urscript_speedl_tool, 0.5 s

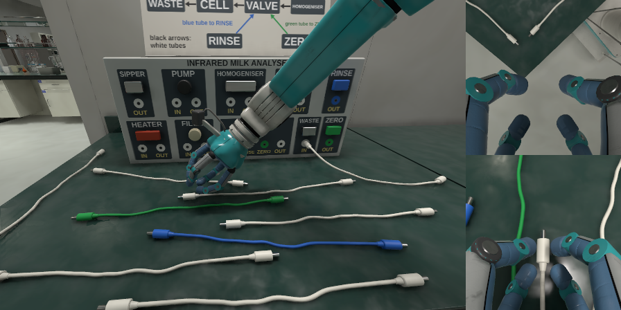R -77 226 340, -70 71 -12, 37 50 78, 22, tips 0 -17 123, 17 0 123, 0 18 123, -18 0 123. L -318 -69 137, 0 100 0, 100 0 8, 40, tips 0 27 123, 27 0 123, 0 -27 123, -27 0 123. Base. Head -5 26. Camera 271, 0 44 90, 100 0 0

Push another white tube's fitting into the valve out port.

speedl(in_tool([-0.010, 0.011, 0.020, -0.03, 0.02, 0.02]), a=5) # right
rq_move(210) # right
set_thumb([0.000, 0.000, 0.000]) # right
set_index([0.000, 0.000, 0.000]) # right
set_middle([0.000, 0.000, 0.000]) # right
set_ring([0.000, 0.000, 0.000]) # right
speedl(in_tool([0.000, 0.000, 0.000, 0.00, 0.00, 0.00]), a=5) # left
rq_move(173) # left
set_thumb([0.000, 0.000, 0.000]) # left
set_index([0.000, 0.000, 0.000]) # left
set_middle([0.000, 0.000, 0.000]) # left
set_ring([0.000, 0.000, 0.000]) # left
set_base([0.000, 0.000, 0.000])
set_head([0.00, 0.00])
